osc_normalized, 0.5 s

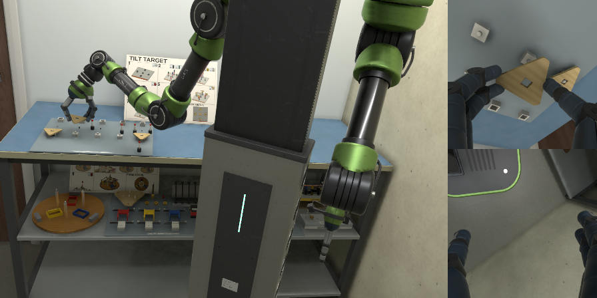R 128 -220 758, 21 0 -98, 98 0 21, 126, tips 0 -75 146, 12 74 147, -12 74 147. L 150 779 935, 2 17 -99, -84 54 7, 48, tips 0 34 145, 12 -33 147, -12 -29 147. Base. Camera -960 -183 1509, 86 28 -42, 36 -93 12

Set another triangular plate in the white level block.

[0.000, 0.000, 0.000, 0.000, 0.000, 0.000, -1.00, 0.000, 0.000, 0.000, 0.000, 0.000, 0.000, 0.000, 0.000, 0.000, 0.299, -0.199, 0.168, 0.432, -0.229, 0.272, 0.48, 0.000, 0.000, 0.000, 0.000, 0.000, 0.000, 0.000, 0.000, 0.000, 0.000, 0.000, 0.000]
